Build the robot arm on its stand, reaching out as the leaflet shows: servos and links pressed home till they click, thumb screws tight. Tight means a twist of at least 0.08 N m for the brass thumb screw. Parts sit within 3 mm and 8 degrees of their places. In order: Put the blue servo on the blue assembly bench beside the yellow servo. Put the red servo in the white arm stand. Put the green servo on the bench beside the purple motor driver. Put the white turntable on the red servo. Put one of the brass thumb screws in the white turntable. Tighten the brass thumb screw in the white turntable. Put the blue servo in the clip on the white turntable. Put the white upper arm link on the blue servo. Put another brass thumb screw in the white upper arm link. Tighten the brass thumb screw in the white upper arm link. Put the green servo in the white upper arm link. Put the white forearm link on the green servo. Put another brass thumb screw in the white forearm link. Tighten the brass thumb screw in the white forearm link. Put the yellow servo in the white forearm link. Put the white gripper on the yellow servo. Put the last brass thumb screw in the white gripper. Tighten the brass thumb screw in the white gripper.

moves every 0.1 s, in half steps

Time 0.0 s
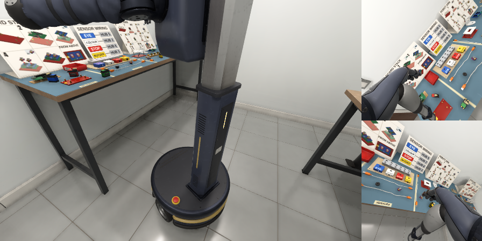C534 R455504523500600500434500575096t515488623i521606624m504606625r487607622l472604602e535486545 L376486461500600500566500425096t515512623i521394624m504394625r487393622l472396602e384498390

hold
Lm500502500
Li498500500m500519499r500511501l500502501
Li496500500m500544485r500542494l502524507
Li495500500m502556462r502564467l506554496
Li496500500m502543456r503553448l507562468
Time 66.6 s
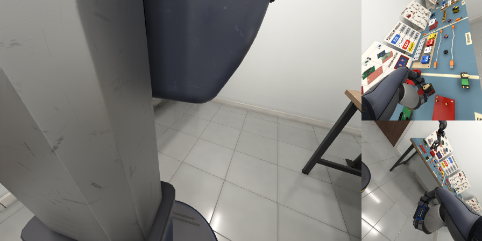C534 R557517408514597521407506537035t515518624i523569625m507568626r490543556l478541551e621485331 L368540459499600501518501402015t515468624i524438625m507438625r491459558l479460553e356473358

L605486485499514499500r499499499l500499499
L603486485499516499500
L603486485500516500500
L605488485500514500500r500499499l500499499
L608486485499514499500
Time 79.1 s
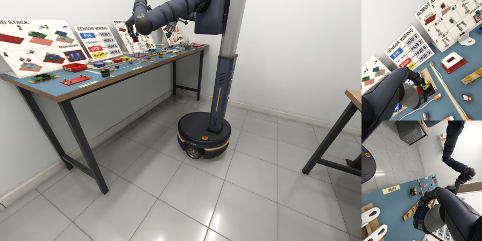C534 R473532638453588495499493400035t515518625i523568625m507568625r490543556l478541551e565498695 L416528566500600500588500453015t515468624i524438625m507438626r490457556l478458551e453507480

R494538465495456520500
R493538466495456520500e475532486
R494540468497456521500e474530484
R494542468498456520500
R494542468498456520500
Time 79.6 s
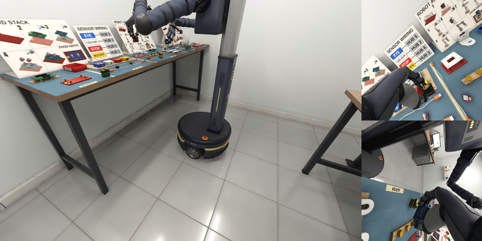C534 R471543627445578470541494409035t515518625i523568625m507568625r490543556l478541551e558508690 L416528566500600500588500453015t515468624i524439625m507438626r490457556l478458551e453507480

R491542468498458520500
R491548471497460519500
R493554475497462516500
R496558480498474511500
R498554487499486507500t501518497e488520484
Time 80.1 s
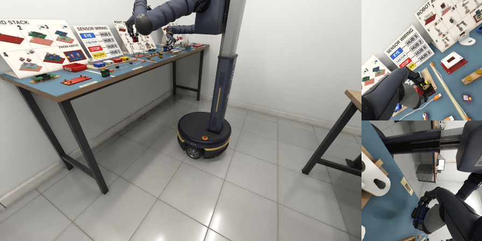C534 R469558619448567447571500430035t515518625i523568625m507568625r490543556l478541551e549517682 L416528566500600500588500453015t515468624i524439625m507438626r490457556l478458551e453507480

R501544496t501517497e494512492
R500530500501500501500t501518497
R501516501t500517497m500493498
R501506501i500492498
hold
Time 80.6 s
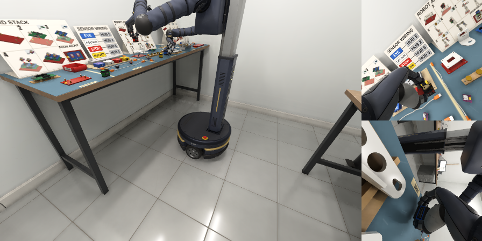C534 R469564618448567447572502431035t515518625i523568625m507568626r490543556l478541551e549520681 L416528566500600500588500453015t515468624i524439625m507438626r490457556l478458551e453507480

hold
hold
R501504501
R501508501
R500510500
R499508499
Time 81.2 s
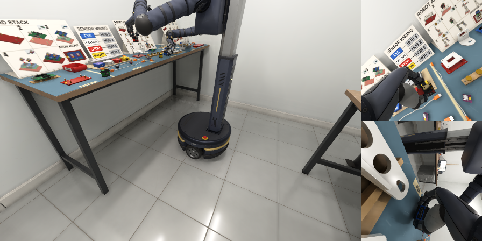C534 R469565619448567447572502431035t515518625i524568625m507568626r490543556l478541551e549520680 L416528566500600500588500453015t515468624i524439625m507438626r490457556l478458551e453507480

R500506500t502518497m499492497
Rt502515498i499493499m499493498
Rt501505500i500498500m500498500
R499506499t500499500i500501500m500501500
R499506499t499498500i501503500m501503500
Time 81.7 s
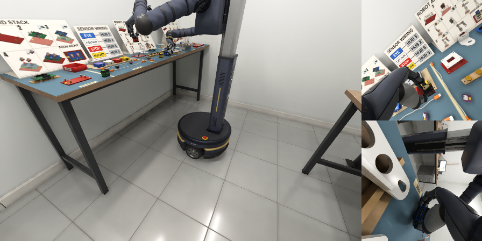C534 R470566619448567447572501431036t515517625i523568625m507568626r490543556l478541551e549520680 L416528566500600500588500453015t515468624i524439625m507438626r490457556l478458551e453507480

Rt500498499i501504500m500504499 L499500499
Rt500497500i501506501m500505500
Rt500490499i501516501m500515500r500498503l500499501
Rt500488500i501524501m500516500r500499503l501498505
Rt500493500i501526501r500498506l500499504
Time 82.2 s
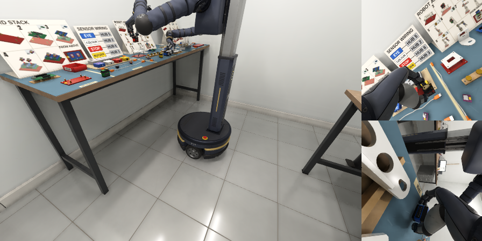C534 R469566619448567447572501431058t515507624i522577625m507582626r490542558l478540553e549520680 L416528566500600500588500453015t515468624i524439625m507438626r490457556l478458551e453507480

Rt500498500i502522499r500500504l500499503
Rt500502500i502514498m499501500l500500502
Ri503508499r500500502
Ri503503500r500500502l501500502 L501498501t503481494m499510496
Ri503499500r500500502
